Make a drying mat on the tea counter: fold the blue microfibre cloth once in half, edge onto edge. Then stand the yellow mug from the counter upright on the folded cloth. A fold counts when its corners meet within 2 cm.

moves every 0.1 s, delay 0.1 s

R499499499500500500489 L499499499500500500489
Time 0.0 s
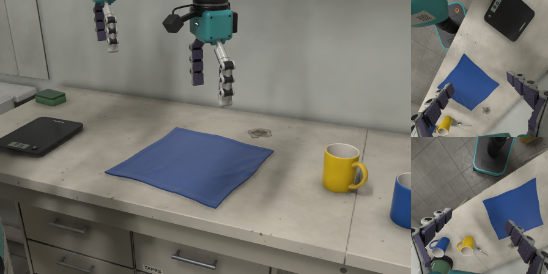C526 R502576453500600500460500592116e417495390 L439571526500600500460500592116e360493455

R502503505500504500500 L503504500500504500500
R506510515500510500477 L509514502500510500478
R512520527500516500500 L516526504500516500500
R518529538500520500488 L523536507500520500488
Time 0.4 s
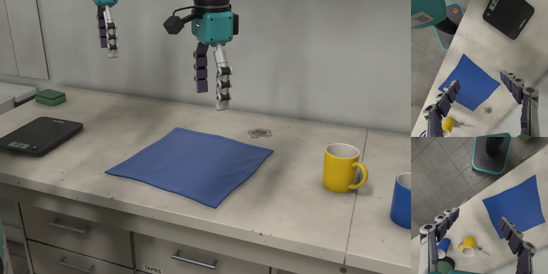C526 R503577455500600500465500594093e419495391 L440573526500600500465500594094e361493455

R520535544500521500500 L526543507500521500500
R521537547501522500488 L526546508500522500487
R521539546501522500500 L525548507500521500500
R520540545501522499487 L524548506500521499488
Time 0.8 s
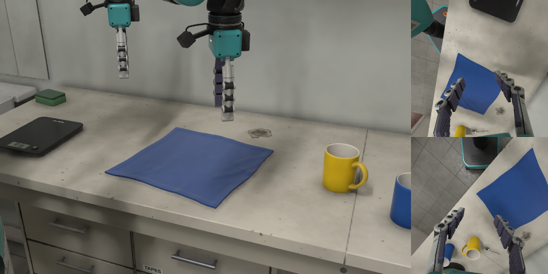C526 R510588469499600499487501599071e429500401 L449587529499600500487500599070e369492463

R520543544501521499500 L523549506500521499500
R519544543501521499488 L522550505500522499488
R518547541501521500500 L520551505501522500500
R517548538501522500495 L518552504501522500495
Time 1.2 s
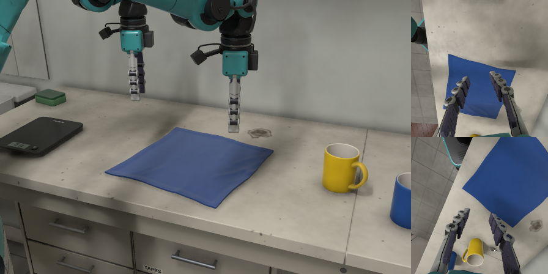C526 R516602483500600500511500599049e439509413 L456603531500600500511500599048e380494471

R516552534500522500500 L515553503501521500500
R514554530500521500500 L512553503500521500500
R510553523500521500500 L509549502500521500500
R507548516501521499500 L506543501500521499500
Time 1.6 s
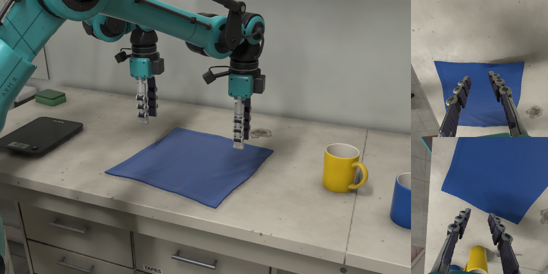C526 R521619494500600499534501594044e448521423 L461620533500600500533500594044e392499480

R503535508501518499500 L503531499500518499500
R501519503
hold
hold
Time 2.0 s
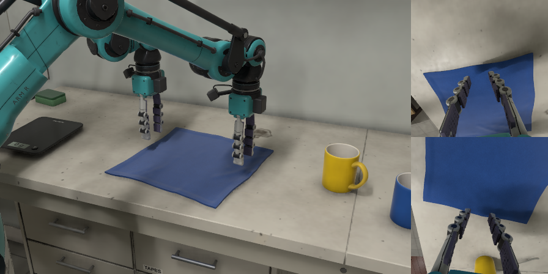C526 R523630498500600500550500587044e452529428 L462630533500600500550500587044e399503485

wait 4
R499498498
R499497497 L499497498
hold
hold
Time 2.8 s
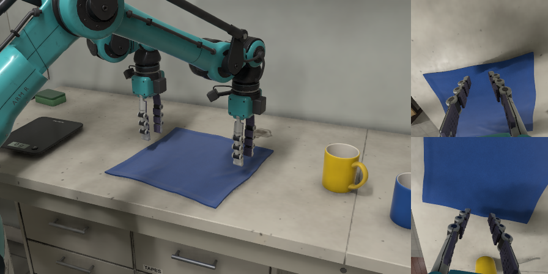C526 R523630498500600500550500586044e452529428 L462630533500600500550500586044e399503485

hold
hold
R499509499 L499509499
R498520499 L499519499
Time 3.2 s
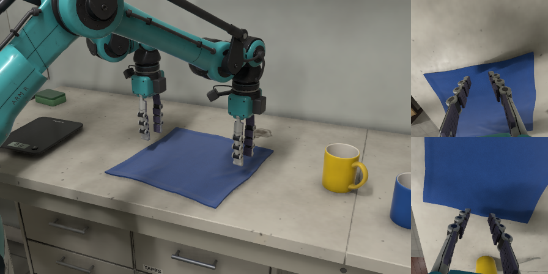C526 R523630497500600500550500586044e452529428 L462630533500600500550500586044e399503485

R499526499 L499526499
R499525500 L499525499
R499519499 L499519499
R499513499 L499513499
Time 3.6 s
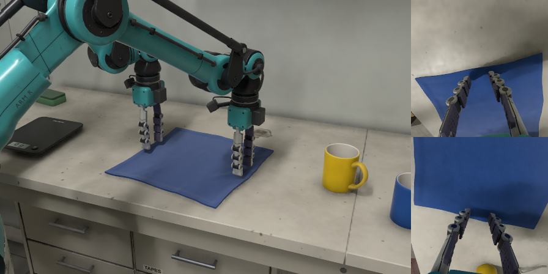C526 R522638498500600500550500586044e453532430 L462638533500600500550500586044e403506488

R499507498
hold
hold
R500500499500500500490 L500500499500500500490
R500500499500500500490 L500500499500500500490
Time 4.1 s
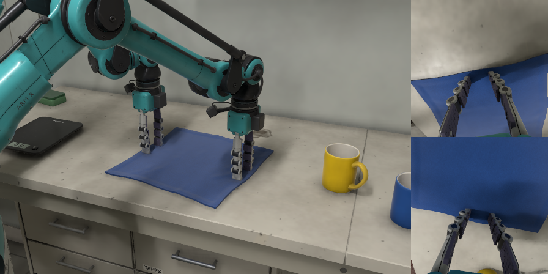C526 R522641497500600500550500586044e454533430 L462641533500600500550500586044e405508490

R500501499500500500490 L500500499500500500490
R500501499500500500490 L500500499500500500490
R500501499500500500497 L500500499500500500497
hold
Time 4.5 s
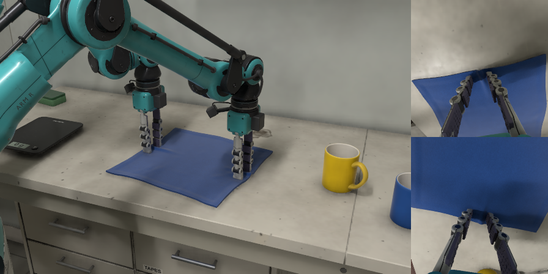C526 R522641497500600500550500586035e454533430 L462641533500600500550500586035e405508490

L500500499500500500497
R500501499500500500497
hold
hold
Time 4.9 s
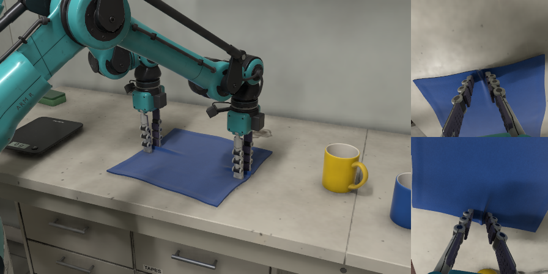C526 R522641497500600500550500586029e454534430 L462641533500600500550500586029e405508490

R500501499500500500490 L500500499500500500490
R500501499500500500490 L500501499500500500490
R500502499501500500490 L499501499500500500490
R500502499501500500490 L499502499501500500490
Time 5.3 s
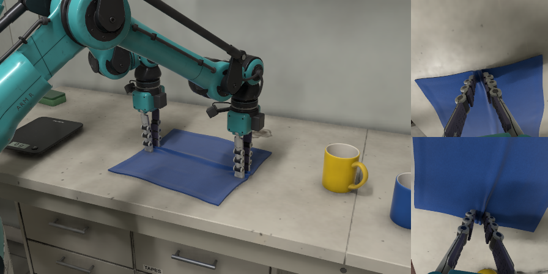C526 R522641497500600500550500586020e454534431 L462641533500600500550500586019e405508490

R500503499500500500490 L500502499501500500490
R500503499500500500492 L500502499500500500494
R500502499500500500495 L500502499500500500495
L500501500
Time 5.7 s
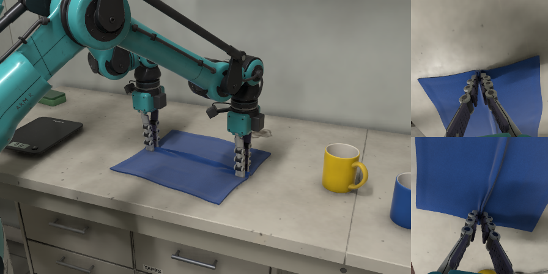C526 R522641497500600500550500586009e454534431 L462641533500600500550500586006e406508490

hold
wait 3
R500497499 L500497500
R500491499 L500491500
R500481500 L500480500
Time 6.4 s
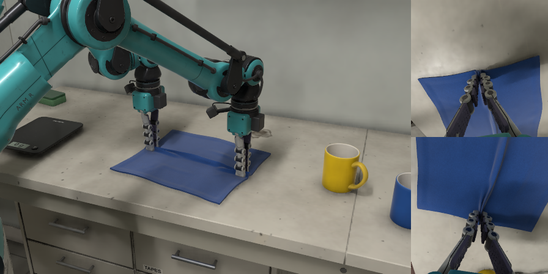C526 R522641497500600500550500586006e454534430 L462641533500600500550500586006e406508490

R500469500 L500469499
R500456500 L499456500
R501447501 L500447501
R502441503 L502442503
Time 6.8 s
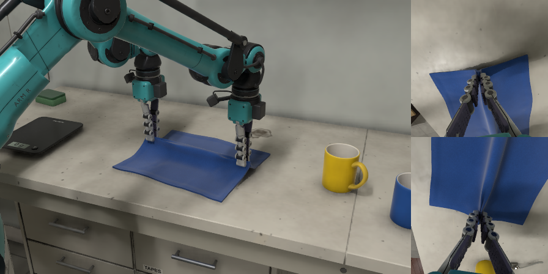C526 R522632498500600500550500586006e453530429 L462632533500600500550500586006e401505487

R503440504 L503440504
R503441505 L503441505
R503444505 L503443505
R503450504 L502450504
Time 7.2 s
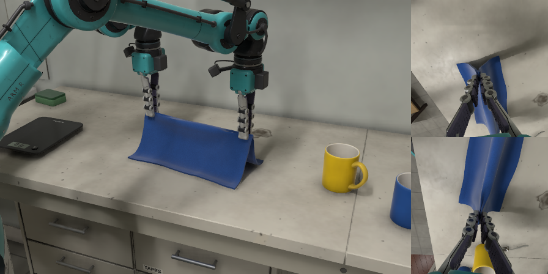C526 R523614500500600500550500586006e450525426 L463614535500600500550500586006e392499480

R502458503 L501458503
R501472501 L501472502
R500484500
hold
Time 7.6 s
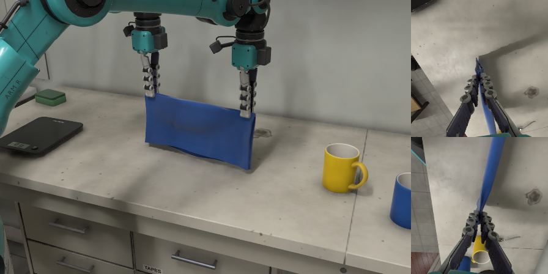C526 R524602501500600500550500586006e449524426 L464602536500600500550500586006e387497476

hold
L499497498
hold
hold
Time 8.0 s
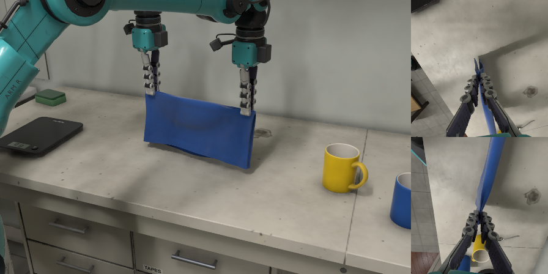C526 R524601501500600500550500586006e449523425 L464601536500600500550500586006e387497476

hold
hold
hold
hold
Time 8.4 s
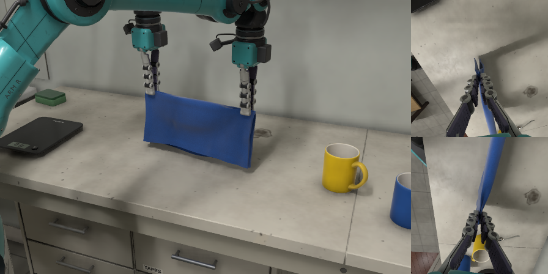C526 R524601501500600500550500586006e449523425 L464601536500600500550500586006e387497476

hold
hold
hold
hold
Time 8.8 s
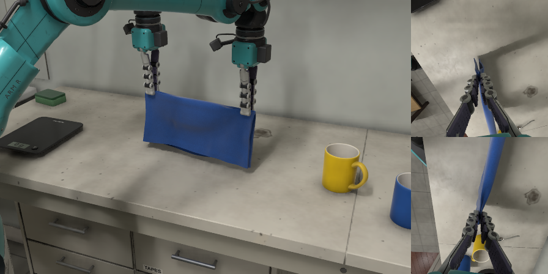C526 R524601501500600500550500586006e449523425 L464601536500600500550500586006e387497476

hold
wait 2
R497500494 L496500494
R493503488 L493503488
R488510479 L488510479
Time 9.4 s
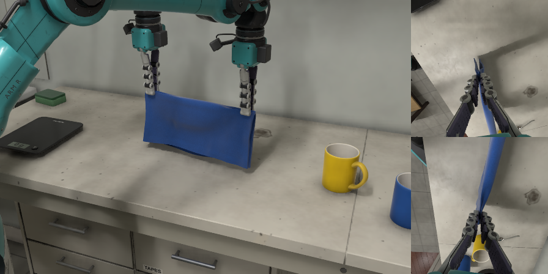C526 R524601501500600500550500586006e449523425 L464601536500600500550500586006e387497476

R484518471 L484519472
R481529465 L480529466
R478537461 L478537462
R476543458 L476542458
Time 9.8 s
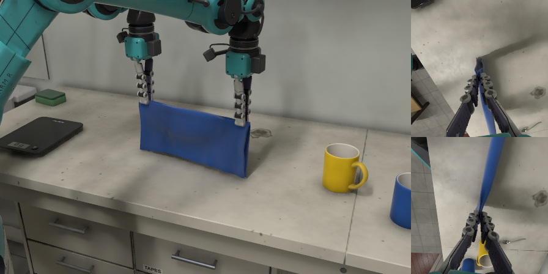C526 R520606494501600501550499586006e445517421 L459606529501600500550500586006e384495473

R475544456 L475544456
R474544456 L474544456
R475542456 L475542457
R476539458 L476539459
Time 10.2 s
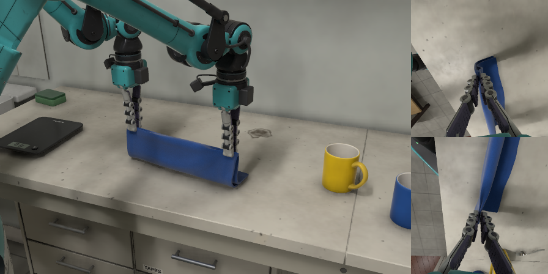C526 R513620481501600501550499586006e442512416 L452621516501600501550499586006e384495472

R478536461 L478535461
R480530466 L480530466
R483524472 L483524472
R487517479 L487517479
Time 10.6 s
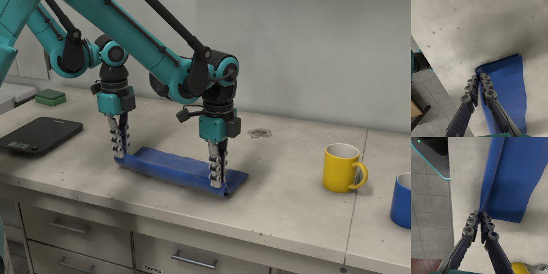C526 R506633469500600501550499586006e442511413 L445633504501600501550499586006e388496472

R491512485 L491512486
R495507491 L495507491
hold
hold
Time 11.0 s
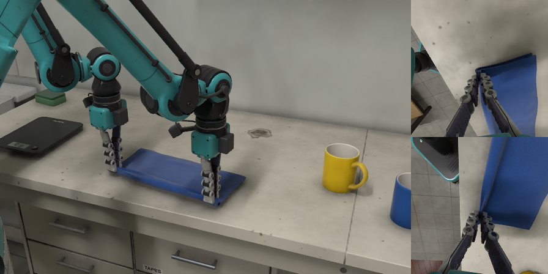C526 R502638463500600500550500586006e443511413 L442638499501600500550499586006e392498473

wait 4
L499499500
hold
hold
R499496499500500500518 L499496499500500500518
R499494499500500500532 L499493499500500500532
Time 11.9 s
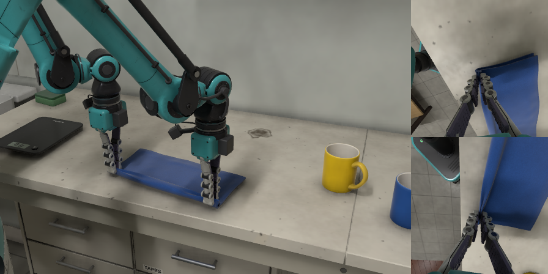C526 R502638463500600500550500586006e443511413 L442639498500600500550500586006e393498473

R499491499 L499491499
R499487499 L499487499
R499478499 L499478499
R500467499 L499468499
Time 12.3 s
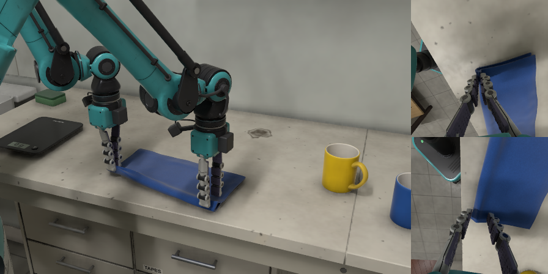C526 R502636463500600500550500586038e442510412 L442637498500600500550500586006e390497472

R499456499 L499456499
R499450499 L499451499
R499461499 L499461499
R499476499 L499476499
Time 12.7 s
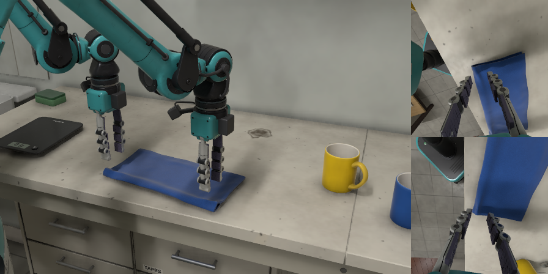C526 R502625463500600500550500586038e437505408 L442625498500600500550500586038e378493466

hold
hold
hold
L499498499
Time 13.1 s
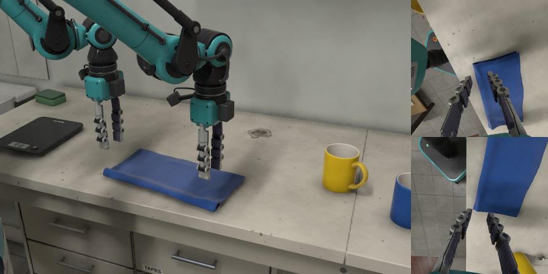C526 R502619463500600500550500586038e434504406 L442620498500600500550500586038e372493463

R501498500500500499516 L498496500
R513497504499498497500 L495486504
R529496509498495494532 L489475511
R547494515497493491500 L479467523
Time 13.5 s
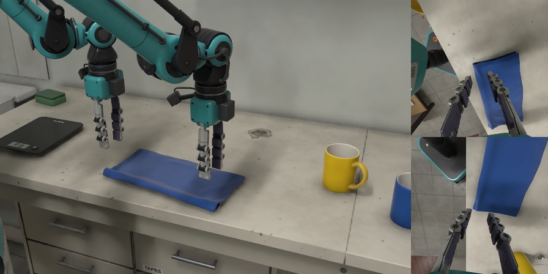C526 R503619463501600500550500587048e434504406 L441619499500600500550500586038e371493462

R559494520496493489516 L469465534500500500508
R566493523496492489500 L461468543
R570494524496492489521 L456471548501500500522
R571495524496492488500 L454475550
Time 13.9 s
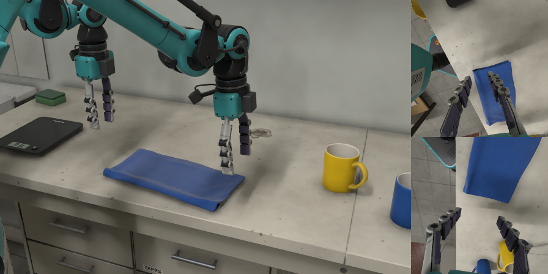C526 R519618469510599496543499590085e441509411 L434609508501600499550500586046e361493456

R572495523496492488520 L453478551501500501515
R572496523496492488500 L452481552
R572496523496492488500 L452483553501500501517
R572497524496492488500 L451485553
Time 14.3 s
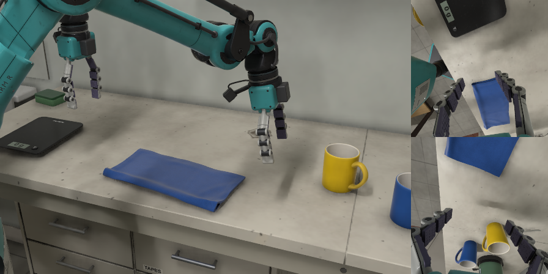C526 R542617476522597493535499594116e450519418 L420602524501600499550500586074e359493452

R570498523496492488500 L451485554501500501517
R563500519496492488500 L451486554
R552502515497493488500 L452487553501500501517
R535502509498494491500 L456489547
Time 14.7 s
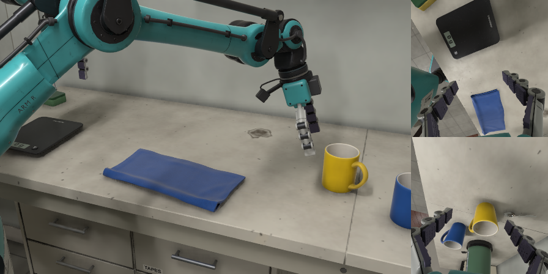C526 R564617484533594490527500596116e460535425 L405597541501600499551500586102e363493454

L463491539
L474493525
hold
hold
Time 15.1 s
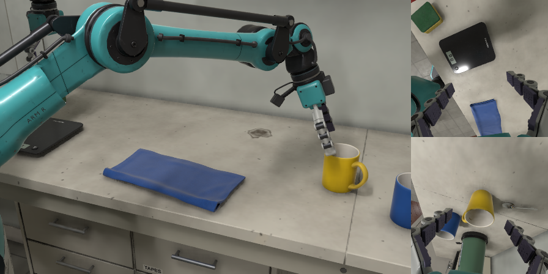C526 R572617486540591490522501597116e464542427 L394595554501600499551500586116e366492460

hold
hold
hold
R505510498
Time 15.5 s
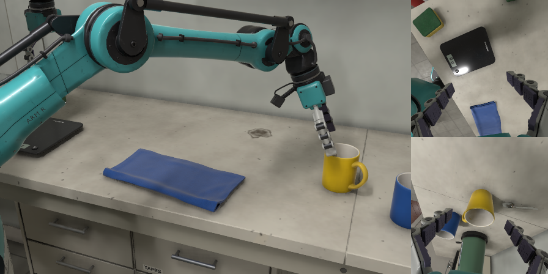C526 R573617486541591491522500598116e464542427 L392594555500600500551500586115e366492461

R510522497
R515532496
R516535495
R513529496
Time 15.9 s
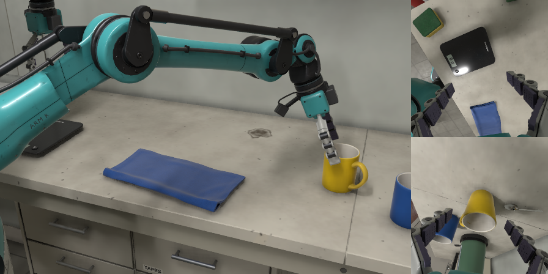C526 R576624486541591491522500598116e466546428 L392595556500600500551500586115e366492461

R509520496
R505510497
hold
hold
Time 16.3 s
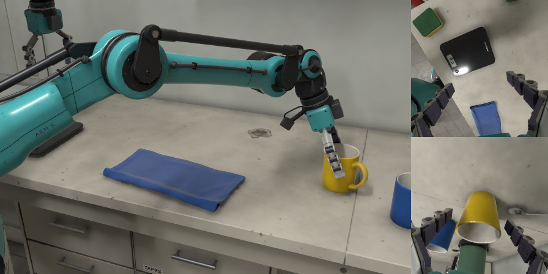C526 R579631485541591491522500598116e468553428 L392595556500600500551500586116e366492461

R500499498500500499460
R499498499500500499460
R499498499500500500460
R499498499500500500460
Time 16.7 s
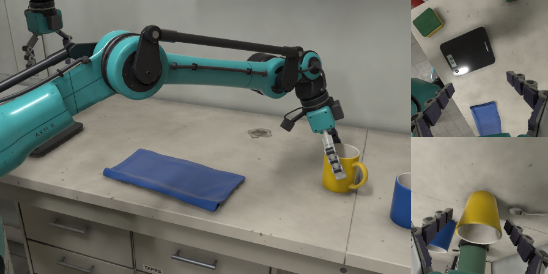C526 R579631485541591491522500598108e469553428 L392595555500600500551500586115e366492461

R499498498500500500460
R500499498500500500490
R500499498500500500490
R500499498500500500490
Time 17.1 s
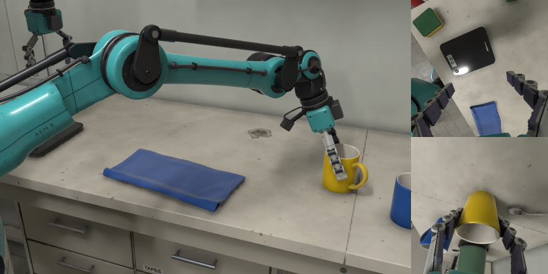C526 R579631485541591491522500598078e468553428 L392595556500600500551500586115e366492461

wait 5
R500493498
R500486498
R499477499
R498469499
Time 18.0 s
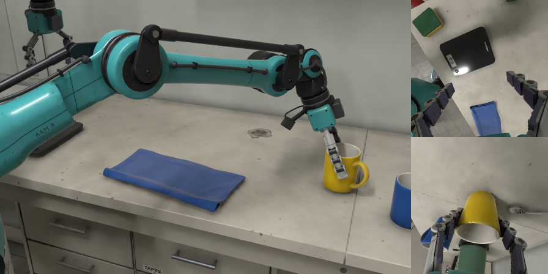C526 R579630485541591490522500598077e468553428 L393595556500600500551500586116e366492461

R495468500
R493471500
R494480499
R496487499
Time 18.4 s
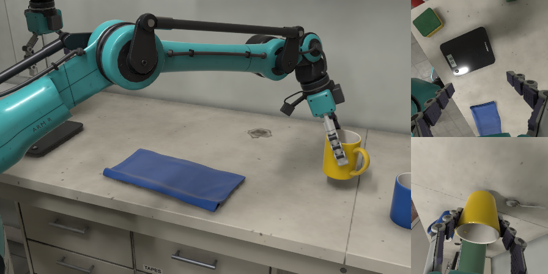C526 R578621485541591491522500598077e467549427 L392595556500600500551500586115e366492461

hold
hold
hold
R486497500
R471496501
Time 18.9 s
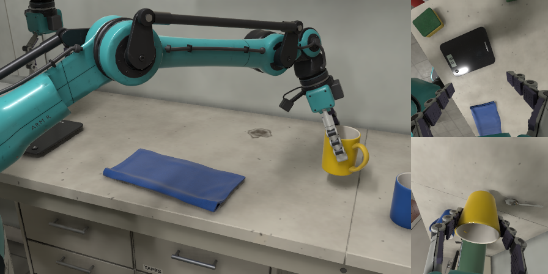C526 R577619485541591490522500598077e466547427 L392595556500600500551500586115e366492461

R453494503
R441493504
R434493505
R432494505
